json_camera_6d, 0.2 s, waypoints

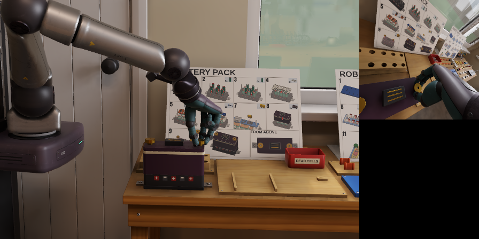R 51 52 1405, -1 97 22, 68 -16 71, 16, tips 12 29 124, 23 60 125, 6 60 125, -10 43 56, -22 42 51. Base. Camera 475, 1 -98 -22
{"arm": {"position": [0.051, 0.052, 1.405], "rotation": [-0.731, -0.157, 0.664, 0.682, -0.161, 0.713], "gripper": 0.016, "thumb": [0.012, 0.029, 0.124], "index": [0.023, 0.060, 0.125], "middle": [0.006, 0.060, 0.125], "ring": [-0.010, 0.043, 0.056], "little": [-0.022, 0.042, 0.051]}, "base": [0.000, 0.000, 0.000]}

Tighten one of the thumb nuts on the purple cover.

{"arm": {"position": [0.051, 0.052, 1.405], "rotation": [-0.700, -0.162, 0.696, 0.714, -0.149, 0.684], "gripper": 0.001, "thumb": [0.021, 0.060, 0.112], "index": [0.020, 0.043, 0.118], "middle": [0.005, 0.044, 0.117], "ring": [-0.010, 0.043, 0.056], "little": [-0.021, 0.042, 0.051]}, "base": [0.000, 0.000, 0.000]}
